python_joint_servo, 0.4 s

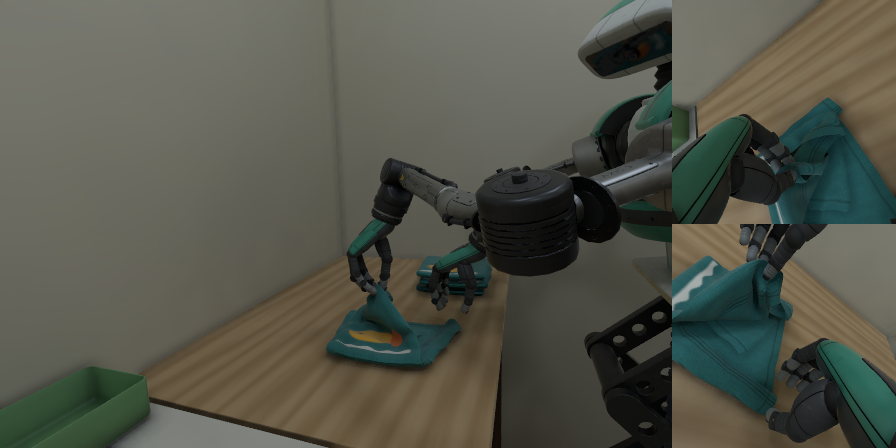R joints 77 20 -94 116 33 -99 104, 409 32 855, 1 0 -100, 98 -18 1, 34, tips 15 22 124, 21 71 125, 4 71 125, -12 72 122, -28 74 109. L joints 76 39 -70 99 54 -87 61, 537 115 913, -24 -2 -97, -97 -8 24, 1, tips 15 -40 123, 21 -56 125, 4 -57 124, -13 -53 122, -28 -55 109. Torso joints 245. Base. Camera 287 871 1160, 40 -90 -15, -92 -40 -6
right.servo_j([1.348, 0.349, -1.632, 2.023, 0.569, -1.735, 1.816])
right.gripper.move(0.034)
right.move_thumb(0.015, 0.022, 0.124)
right.move_index(0.021, 0.071, 0.125)
right.move_middle(0.004, 0.071, 0.125)
right.move_ring(-0.012, 0.072, 0.122)
right.move_little(-0.028, 0.074, 0.109)
left.servo_j([1.325, 0.672, -1.219, 1.735, 0.948, -1.526, 1.057])
left.gripper.move(0.001)
left.move_thumb(0.015, -0.040, 0.123)
left.move_index(0.021, -0.056, 0.125)
left.move_middle(0.004, -0.057, 0.124)
left.move_ring(-0.013, -0.053, 0.122)
left.move_little(-0.028, -0.055, 0.109)
torso.move(0.245)
base.move(0.000, 0.000, 0.000)

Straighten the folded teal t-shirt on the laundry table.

right.servo_j([1.334, 0.323, -1.633, 1.992, 0.567, -1.739, 1.830])
right.gripper.move(0.033)
right.move_thumb(0.015, 0.023, 0.124)
right.move_little(-0.028, 0.073, 0.109)
left.gripper.move(0.000)
left.move_thumb(0.017, -0.057, 0.116)
left.move_index(0.020, -0.046, 0.121)
left.move_middle(0.004, -0.054, 0.123)
left.move_little(-0.028, -0.054, 0.109)
